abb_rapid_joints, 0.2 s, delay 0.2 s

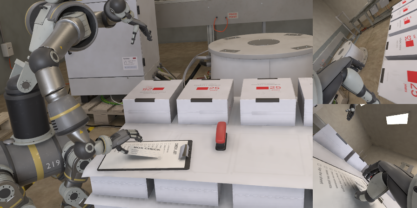R joints -40 47 15 79 33 70 21, 260 -528 640, 68 7 -73, 73 8 68, 43, tips 13 12 104, 18 67 105, 3 68 105, -11 68 102, -23 69 92. L joints 123 7 -75 118 52 -115 97, 590 -95 927, 0 0 -100, -100 0 0, 81, tips 13 10 103, 18 -89 104, 3 -89 105, -11 -90 102, -24 -88 86. Torso joints 85. Camera -294 -1655 1222, 48 81 -33, 84 -54 -9
T_ROB_R: MoveAbsJ [-40.1,47.1,15.2,79.4,32.7,69.6,20.6], vmax, fine, tool0;
T_ROB_R: g_MoveTo 43.3;
T_ROB_R: Set_thumb [12.6,11.7,104.4];
T_ROB_R: Set_index [17.8,67.0,105.5];
T_ROB_R: Set_middle [3.3,68.1,105.1];
T_ROB_R: Set_ring [-10.6,67.7,102.2];
T_ROB_R: Set_little [-23.4,69.4,92.0];
T_ROB_L: MoveAbsJ [123.1,6.5,-74.6,118.3,52.2,-115.5,96.7], vmax, fine, tool0;
T_ROB_L: g_MoveTo 80.6;
T_ROB_L: Set_thumb [12.6,10.3,103.3];
T_ROB_L: Set_index [17.7,-89.0,104.3];
T_ROB_L: Set_middle [3.3,-89.5,105.3];
T_ROB_L: Set_ring [-10.5,-90.1,102.1];
T_ROB_L: Set_little [-23.6,-87.9,85.7];
Set_torso [85.4];

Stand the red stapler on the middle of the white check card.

T_ROB_R: MoveAbsJ [-41.0,47.0,15.4,80.3,32.7,68.8,20.2], vmax, fine, tool0;
T_ROB_R: g_MoveTo 46.1;
T_ROB_R: Set_thumb [12.7,10.7,104.4];
T_ROB_R: Set_index [17.8,68.8,105.5];
T_ROB_R: Set_middle [3.3,68.8,105.0];
T_ROB_R: Set_ring [-10.6,69.4,102.2];
T_ROB_R: Set_little [-23.4,71.0,92.0];
